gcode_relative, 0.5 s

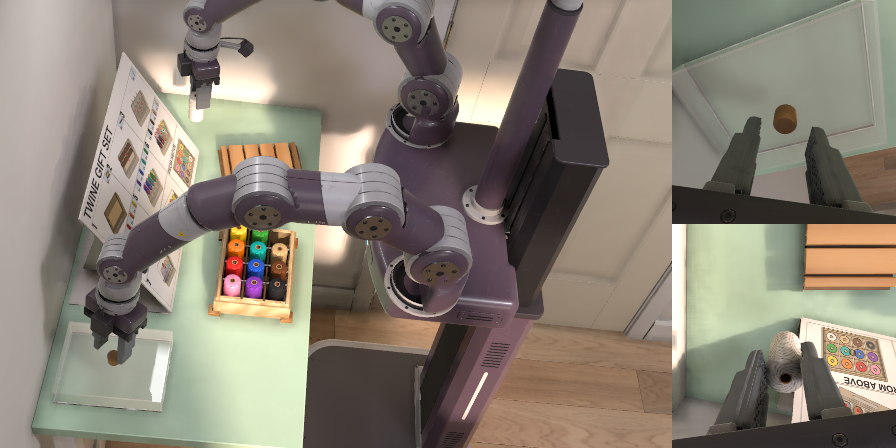R 499 -307 146, 2 -1 -100, -40 92 -2, 31. L 574 269 84, 8 14 -99, -87 49 -1, 40. Base. Camera 335 1106 1522, -7 -63 -77, -99 -4 13

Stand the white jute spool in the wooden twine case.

T1 G91 G1 X-71.6 Y94.2 Z2.4 A0.2 B-0.1 C7.8 S0.1
